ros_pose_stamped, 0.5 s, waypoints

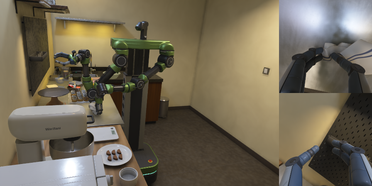R 199 -727 1347, 27 -96 6, -79 -19 58, 33, tips 0 -26 145, 12 25 147, -12 25 147. L 258 -428 920, -1 -1 -100, -97 -25 1, 20, tips 0 23 144, 12 -14 147, -12 -14 147. Camera 1766 -591 1606, -90 30 -31, 30 95 7
right_pose: {position: {x: 0.1994, y: -0.7266, z: 1.3474}, orientation: {x: 0.648, y: -0.227, z: 0.418, w: 0.595}}
right_gripper: {position: 0.0333}
right_thumb: {thumb_x: 0.0000, thumb_y: -0.0256, thumb_z: 0.1451}
right_index: {index_x: 0.0115, index_y: 0.0248, index_z: 0.1466}
right_middle: {middle_x: -0.0115, middle_y: 0.0248, middle_z: 0.1466}
left_pose: {position: {x: 0.2578, y: -0.4284, z: 0.9195}, orientation: {x: 0.789, y: -0.614, z: 0.001, w: 0.006}}
left_gripper: {position: 0.0200}
left_thumb: {thumb_x: 0.0000, thumb_y: 0.0230, thumb_z: 0.1444}
left_index: {index_x: 0.0115, index_y: -0.0141, index_z: 0.1466}
left_middle: {middle_x: -0.0115, middle_y: -0.0142, middle_z: 0.1466}

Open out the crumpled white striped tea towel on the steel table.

right_pose: {position: {x: 0.1991, y: -0.7272, z: 1.3471}, orientation: {x: 0.648, y: -0.227, z: 0.417, w: 0.595}}
right_gripper: {position: 0.0338}
right_thumb: {thumb_x: 0.0000, thumb_y: -0.0258, thumb_z: 0.1450}
right_index: {index_x: 0.0115, index_y: 0.0253, index_z: 0.1465}
right_middle: {middle_x: -0.0115, middle_y: 0.0253, middle_z: 0.1465}
left_pose: {position: {x: 0.2550, y: -0.4279, z: 0.9156}, orientation: {x: 0.789, y: -0.614, z: 0.002, w: 0.001}}
left_gripper: {position: 0.0152}
left_thumb: {thumb_x: 0.0000, thumb_y: 0.0265, thumb_z: 0.1456}
left_index: {index_x: 0.0115, index_y: -0.0052, index_z: 0.1467}
left_middle: {middle_x: -0.0115, middle_y: -0.0054, middle_z: 0.1468}
